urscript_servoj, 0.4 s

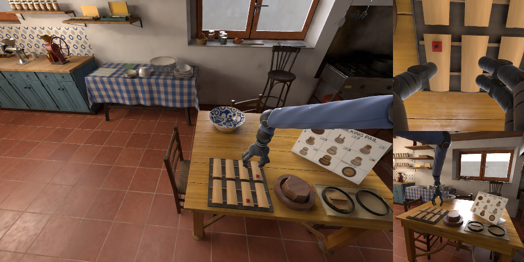R joints 93 17 -128 82 -53 8 53, 833 -86 922, -1 1 -100, -23 97 1, 60, tips 0 -44 177, 15 39 178, -15 39 178. Torso joints 918. Base. Camera 138 24 1742, 70 26 -66, 35 -94 0
servoj([1.6218, 0.2929, -2.2309, 1.4305, -0.9303, 0.1381, 0.9291])
rq_move(155)
set_thumb([0.000, -0.044, 0.177])
set_index([0.015, 0.039, 0.178])
set_middle([-0.015, 0.039, 0.178])
set_torso([0.918])
set_base([0.000, 0.000, 0.0000])

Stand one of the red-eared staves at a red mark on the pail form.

servoj([1.5558, 0.3173, -2.1968, 1.3089, -0.9490, 0.1340, 0.7826])
rq_move(156)
set_thumb([0.000, -0.041, 0.176])
set_index([0.015, 0.040, 0.178])
set_middle([-0.015, 0.040, 0.178])
set_torso([0.919])
set_base([0.000, 0.000, 0.0002])
